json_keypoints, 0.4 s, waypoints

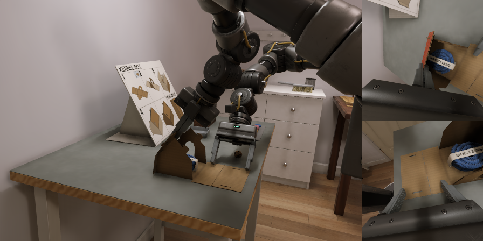R 413 19 17, -13 66 -74, 98 19 0, 90. L 537 115 106, 54 11 -83, -82 -16 -55, 1. Camera 112 774 346, 51 -82 -25, -84 -54 4
{"right": {"points": [428.4, -60.2, 105.7, 358.9, 8.6, 17.1, 466.7, 30.0, 17.2]}, "left": {"points": [471.9, 102.2, 205.7, 528.3, 113.8, 99.8, 545.2, 117.2, 111.3]}}

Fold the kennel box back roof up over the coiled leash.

{"right": {"points": [428.9, -60.0, 99.8, 360.1, 8.1, 10.0, 468.1, 29.0, 10.5]}, "left": {"points": [466.9, 101.3, 200.9, 527.1, 113.6, 97.3, 543.3, 116.8, 109.2]}}
